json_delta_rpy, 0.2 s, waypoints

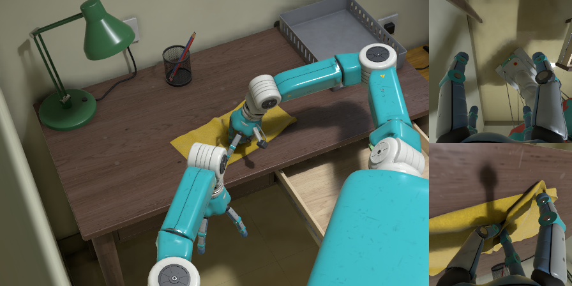R 506 -421 793, 41 2 -91, 91 4 41, 0, tips 0 -8 125, 77 0 121, 0 5 127, -78 0 121. L 415 -55 904, 0 0 -100, 0 -100 0, 126, tips 0 73 123, 73 0 123, 0 -73 123, -73 0 123. Camera -19 838 2197, 29 -63 -72, -93 -37 -6

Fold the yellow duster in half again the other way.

{"right": {"position": {"x": 0.1, "y": 0.1, "z": 0.1}, "grip": 0.19, "thumb": {"thumb_x": 0.0, "thumb_y": -13.0, "thumb_z": -1.0}, "index": {"index_x": 16.0, "index_y": 0.0, "index_z": -10.0}, "middle": {"middle_x": 0.0, "middle_y": 17.0, "middle_z": -2.0}, "ring": {"ring_x": -17.0, "ring_y": 0.0, "ring_z": -11.0}}, "left": {"position": {"x": 0.2, "y": 0.0, "z": 0.0}}}
